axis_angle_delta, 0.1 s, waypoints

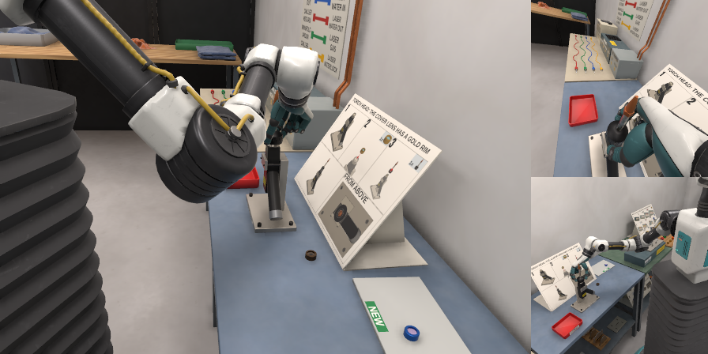R 475 -356 204, 3 37 -93, 100 -9 -1, 44, tips 15 17 124, 23 76 126, 6 76 125, -10 40 66, -21 39 60. Base. Camera -329 -638 507, 84 31 -43, 37 -93 6

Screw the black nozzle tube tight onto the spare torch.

position: 0.2 -0.1 0.2; rotation: 0.04 -0.03 1.00 11.9; gripper: 4.4; thumb: 0.0 0.0 0.0; index: 0.1 0.0 0.0; middle: 0.0 0.0 0.0; ring: 0.0 0.0 0.0; little: 0.0 0.0 0.0
base: 0.0 0.0 0.0
